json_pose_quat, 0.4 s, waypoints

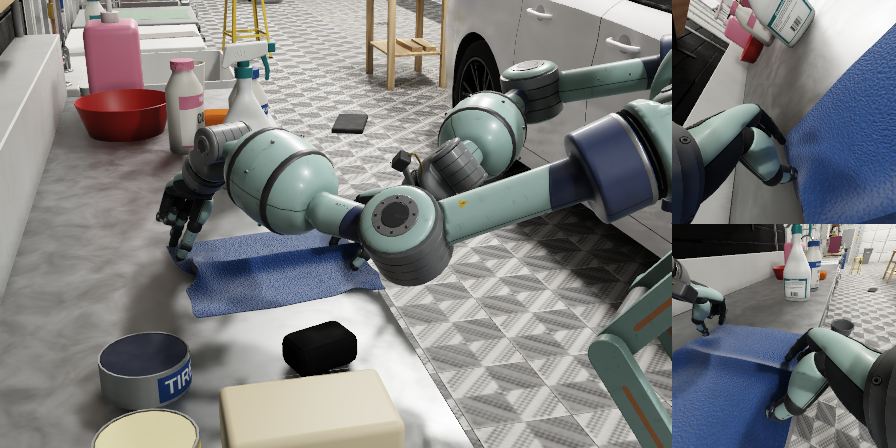R 531 199 914, 36 47 -80, 80 -61 0, 50, tips 15 3 124, 15 92 125, 6 44 74, -10 40 66. L 757 321 915, 22 28 -93, -81 59 -1, 25, tips 15 -20 124, 15 -76 126, 7 -44 71, -10 -41 64. Camera -75 1180 1419, 50 -78 -37, -85 -53 -1
{"right": {"position": [0.531, 0.199, 0.914], "rotation": [0.140, -0.851, -0.421, -0.280], "gripper": 0.050, "thumb": [0.015, 0.003, 0.124], "index": [0.015, 0.092, 0.125], "middle": [0.006, 0.044, 0.074], "ring": [-0.010, 0.040, 0.066]}, "left": {"position": [0.757, 0.321, 0.915], "rotation": [0.163, -0.447, 0.876, 0.078], "gripper": 0.025, "thumb": [0.015, -0.020, 0.124], "index": [0.015, -0.076, 0.126], "middle": [0.007, -0.044, 0.071], "ring": [-0.010, -0.041, 0.064]}}

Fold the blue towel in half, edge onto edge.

{"right": {"position": [0.532, 0.199, 0.913], "rotation": [0.144, -0.850, -0.423, -0.281], "gripper": 0.049, "thumb": [0.015, 0.002, 0.124], "index": [0.015, 0.090, 0.126], "ring": [-0.010, 0.040, 0.065]}, "left": {"position": [0.753, 0.324, 0.914], "rotation": [0.162, -0.447, 0.876, 0.079], "gripper": 0.047, "thumb": [0.015, -0.002, 0.123], "index": [0.015, -0.085, 0.125], "middle": [0.007, -0.044, 0.075], "ring": [-0.010, -0.041, 0.066]}}
